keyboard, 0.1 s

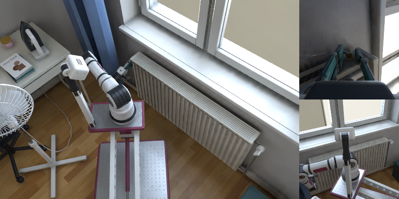R -233 1557 1422, 67 -36 65, -7 -90 -44, 34. Camera 2184, -5 83 56, 100 6 0

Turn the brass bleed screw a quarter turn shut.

> d1 w2 i1 l1
